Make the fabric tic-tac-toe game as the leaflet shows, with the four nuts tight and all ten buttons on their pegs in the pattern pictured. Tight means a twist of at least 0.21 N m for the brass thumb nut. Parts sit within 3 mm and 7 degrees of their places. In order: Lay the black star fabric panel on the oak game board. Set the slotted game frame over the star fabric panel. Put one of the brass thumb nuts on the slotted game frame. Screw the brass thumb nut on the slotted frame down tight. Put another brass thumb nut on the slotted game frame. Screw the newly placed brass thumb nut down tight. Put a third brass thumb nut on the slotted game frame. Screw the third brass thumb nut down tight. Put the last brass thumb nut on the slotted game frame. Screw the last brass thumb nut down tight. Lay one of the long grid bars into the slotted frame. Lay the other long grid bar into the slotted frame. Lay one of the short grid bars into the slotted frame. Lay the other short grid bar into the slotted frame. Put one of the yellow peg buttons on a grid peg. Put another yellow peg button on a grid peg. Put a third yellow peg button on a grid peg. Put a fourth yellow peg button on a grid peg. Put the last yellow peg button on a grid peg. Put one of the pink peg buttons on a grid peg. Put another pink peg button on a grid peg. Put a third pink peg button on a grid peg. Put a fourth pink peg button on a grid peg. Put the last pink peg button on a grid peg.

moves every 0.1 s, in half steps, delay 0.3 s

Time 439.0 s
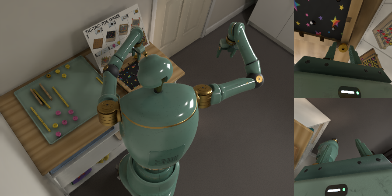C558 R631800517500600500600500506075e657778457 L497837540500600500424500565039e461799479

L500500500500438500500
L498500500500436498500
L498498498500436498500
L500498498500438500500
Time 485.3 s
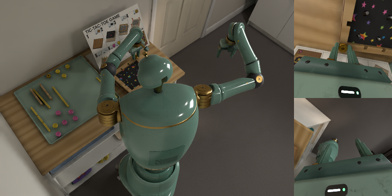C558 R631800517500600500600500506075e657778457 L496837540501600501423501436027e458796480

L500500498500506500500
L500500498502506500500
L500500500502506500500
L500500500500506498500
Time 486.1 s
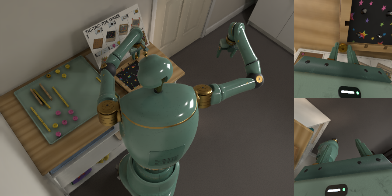C558 R631800517500600500600500506075e657778457 L496837540501600501419502442026e458796480

L500498500
L500498500502506500500
L500498500502506500500
hold
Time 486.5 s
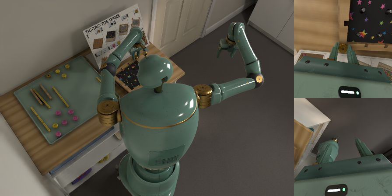C558 R631800517500600500600500506075e657778457 L496837540501600501417502445026e458796480

L500500500500504500500
L500498500500506500500
L500498500500506498500
L502498500500504498500
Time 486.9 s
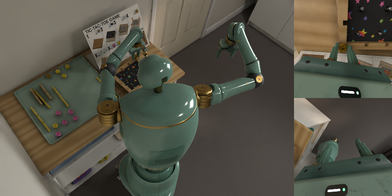C558 R631800517500600500600500506075e657778457 L496837540501600501415501448026e458797479

L502498500502504500500
hold
hold
L502498498500500498500
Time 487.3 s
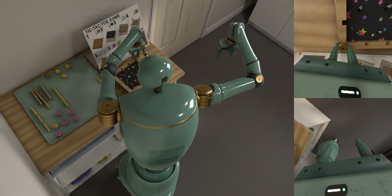C558 R631800517500600500600500506075e657778457 L496837540501600501413502451026e458797480

hold
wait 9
L502498498500502500500
L502498498500504500500
L502498498500506498500
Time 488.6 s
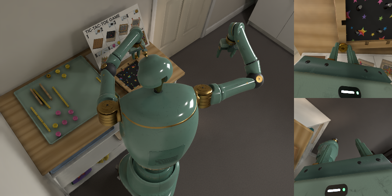C558 R631800517500600500600500506075e657778457 L496837540501600501412501452026e458797479

L500498498500506498500
hold
L500498498502502500500
L500498498502504500500
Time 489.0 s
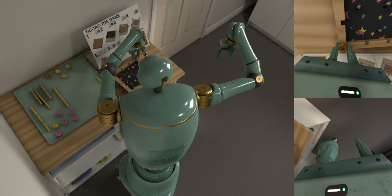C558 R631800517500600500600500506075e657778457 L496837540501600501410502456025e458797479

L500500498500504500500
L500500498500504498500
L500500500500504498500
L500500498500506500500
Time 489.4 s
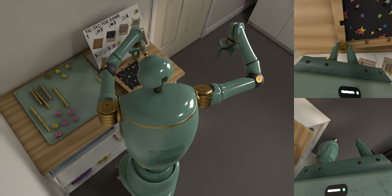C558 R631800517500600500600500506075e657778457 L496837540501600501409501458025e458797479

L500500498500506500500
L500500498500506500500
L500500498500506500500
L500500500500506500500
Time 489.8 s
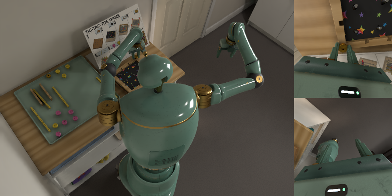C558 R631800517500600500600500506075e657778457 L496837540501600501408502461025e458797479

L500500500500506500500
L500500500502506500500
L500500500502508500500
L498500500500508500500
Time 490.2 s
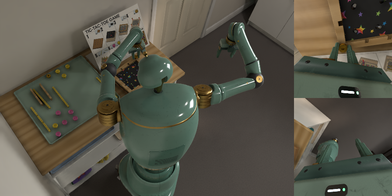C558 R631800517500600500600500506075e657778457 L496837540501600501407501464025e458797479

L500500500500508498500
hold
L500498500500508500500
L500498500500508500500
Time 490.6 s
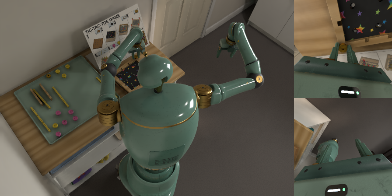C558 R632800517500600500600500506075e657778457 L496837540501600501406501467025e458797479

L500498500502508500500
L500498500502508500500
L500498500502508500500
L500498500500508500500
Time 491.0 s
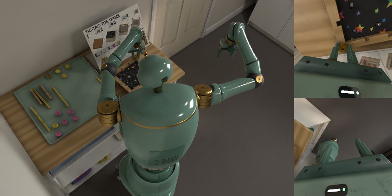C558 R631800517500600500600500506075e657778457 L496837540501600500405501470025e458797479

L500500502500508500500
L500500502502508500500
hold
hold
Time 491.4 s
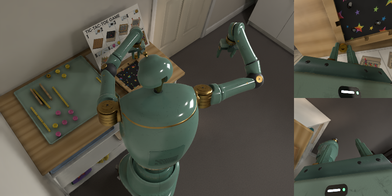C558 R631800517500600500600500506075e657778457 L496837540501600500404501473025e458797479

hold
hold
hold
hold
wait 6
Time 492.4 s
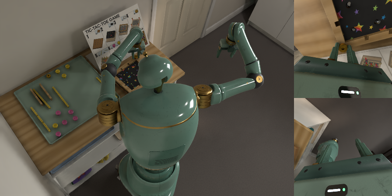C558 R631800517500600500600500506075e657778457 L496837540501600501403501475025e458798479

L500500502500504498500
L500500502500506498500
L500500502500508500500
L500500502502508500500
L500500500502508500500
L500498500502508500500
L500498500500508500500
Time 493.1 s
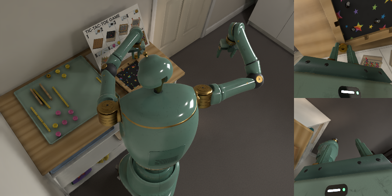C558 R631800517500600500600500506075e657778457 L496837540501600500403501477025e459797479

L500498500500508500500
hold
L500498500502506498500
hold
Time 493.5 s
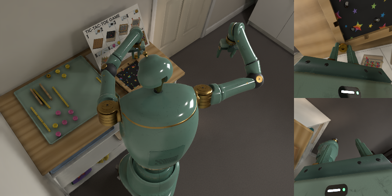C558 R631800517500600500600500506075e657778457 L496837540501600501402501480025e459798479

hold
hold
hold
hold
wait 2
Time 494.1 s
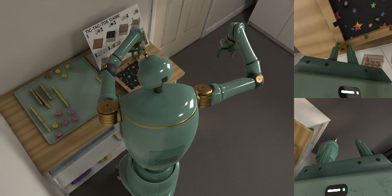C558 R632800517500600500600500506075e657778457 L496837540501600501402501482025e458798479

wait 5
L500498500500502500515
hold
hold
hold
hold
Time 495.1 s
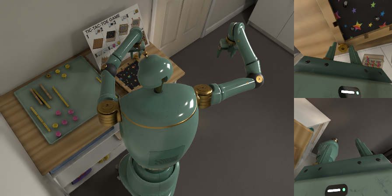C558 R631800517500600500600500506075e657778457 L496837540501600501402501482040e458798479

hold
L500490498500498500500
L498482498498494500500
L500476498498492502500
L502476498498490502500
L498476498500486502500
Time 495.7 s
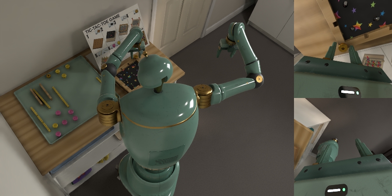C558 R631800517500600500600500506075e657778457 L496836540501600501402501482040e458797479

L493480495500482500500
L487488488500476500500
L484492484500472500500
L478496481500468500500
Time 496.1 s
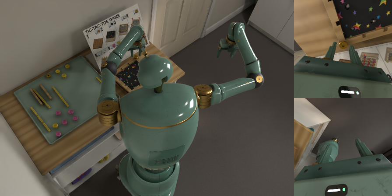C558 R632800517500600500600500506075e657778457 L496831540500600500403500475040e459794480

L475496477498466500500
L475498475498466500500
L475498473500466500500
L475498473500466500500
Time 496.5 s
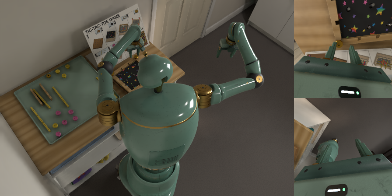C558 R632800517500600500600500506075e657778457 L493830537500600501410500456040e453793479

L473496473498466500500
L473498473498466500500
L473498471498466500500
L475500471498466498500
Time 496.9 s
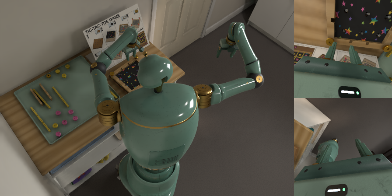C558 R631800517500600500600500506075e657778457 L488829532500600501424501435040e443793477

L475498473500466500500
L475498475500466500500
L473496477498466500500
L471498474498466500500
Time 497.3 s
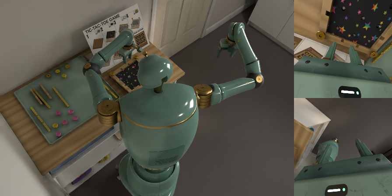C558 R631800517500600500600500506075e657778457 L482829526501600500443501418040e434791474

L471500472500466500500
L471502468500466500500
L471500468498466500500e464498478
L471500468498466500500
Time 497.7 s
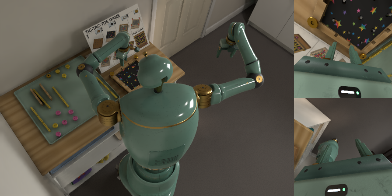C558 R631800517500600500600500506075e657778457 L476829521500600500465500406040e426788470

L471502468498466500500
L471500470500466500500
L471500470500466500500
L473500471498466500500
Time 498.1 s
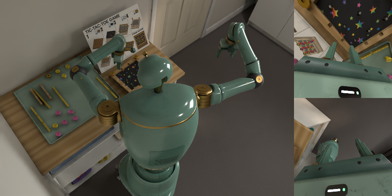C558 R631800517500600500600500506075e657778458 L470829514501600500490500401040e418788465

L473498473498466500500
L477498477500470500500
L480502480500476500500
L486508484498480500500
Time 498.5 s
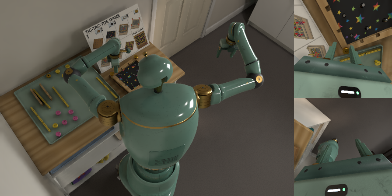C558 R631800517500600500600500506075e657778458 L465830508501600500515500401040e411785460

L489512489498484500500
L495516493500488500500
L498514498500492500500
L500508500
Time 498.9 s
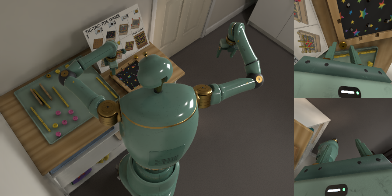C558 R631800517500600500600500506075e657778458 L460830504501600500534500406040e407784455

hold
hold
hold
hold
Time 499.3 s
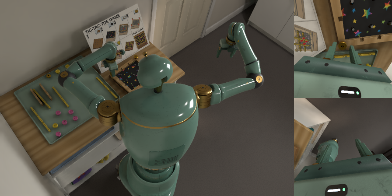C558 R631800517500600500600500506075e657778458 L460833503501600500540500408040e406785455

L500502498
L500506500
L498508500
L498510500
L498512500
L498512500
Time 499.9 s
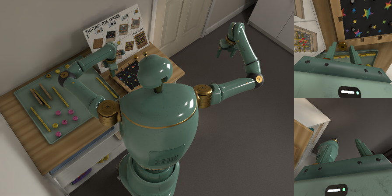C558 R631800517500600500600500506075e657778458 L460834504501600500540500408040e406786455

hold
hold
hold
hold
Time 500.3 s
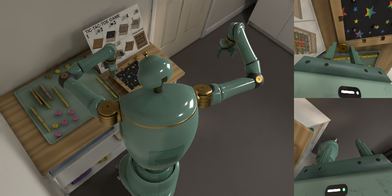C558 R631800517500600500600500506075e657778458 L459837504501600500540500408040e406787454

hold
L502498498
L502498498500500502460
hold
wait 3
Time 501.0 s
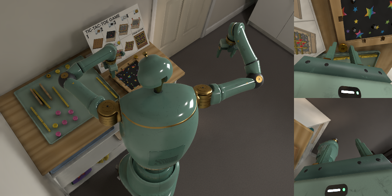C558 R631800517500600500600500506075e657778458 L459837504500600500540500408026e406787455

hold
L502500498502502500500
L502500498502504500500
L502500498500504500500
L502500498500506500500
L500500498
L500500496500506498500
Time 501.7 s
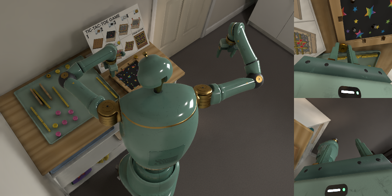C558 R631800517500600500600500506075e657778458 L459837504500600500539501408025e407787455

L500500496500506500500
L500500496500508500500
L500500496500508500500
L500500498500508500500
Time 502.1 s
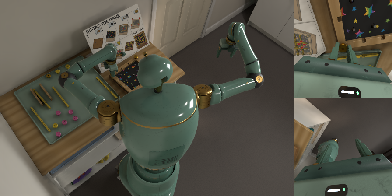C558 R631800517500600500600500506075e657778458 L459837504500600501536500407025e406788454

L500500498500508500500
L500500498500508500500
L500498496498508500500
L500498496500510500500
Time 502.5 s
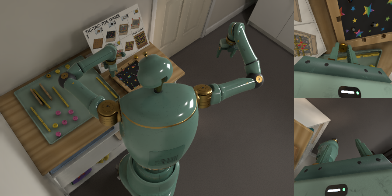C558 R631800517500600500600500506075e657778458 L459837504500600501534501406025e406788454

L500500498500510500500
L500500498500508500500
L502500498500508500500
L500500498500510500500
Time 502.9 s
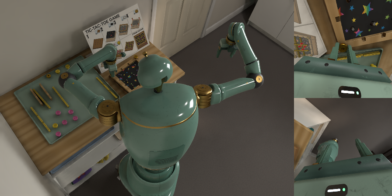C558 R631800517500600500600500506075e657778458 L459837504500600501530500405025e406788454

L500500498500510500500
L500500498500508500500
L502500498500508500500
L502500498500510500500
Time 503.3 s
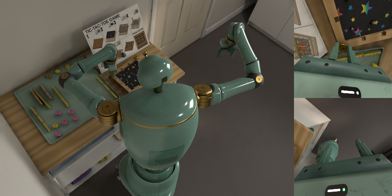C558 R631800517500600500600500506075e657778458 L459837504500600501527500404025e406788454

L502500498500510500500
L502500498500510500500
L502500498500510500500
hold
